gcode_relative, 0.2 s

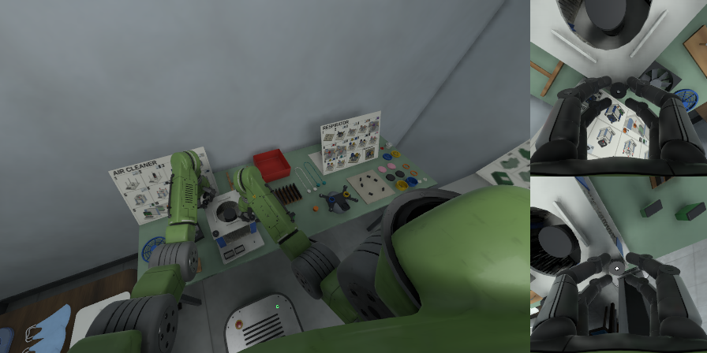R 447 -101 178, 0 0 -100, -40 -92 0, 20, tips 19 -18 147, 18 18 147, -18 18 146, -18 -18 146. L 591 77 178, 0 0 -100, -65 76 0, 20, tips 19 18 146, 18 -18 147, -18 -18 146, -18 18 146. Base. Head -21 52. Camera 105 -27 888, 58 -22 -79, -35 -94 0

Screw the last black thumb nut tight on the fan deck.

T1 G91 G1 X0.4 Y-0.8 Z-2.5 A0.4 B-0.1 C24.2 S20.2
T2 G91 G1 X-0.3 Y-0.8 Z-2.7 A0.0 B0.1 C24.2 S20.2
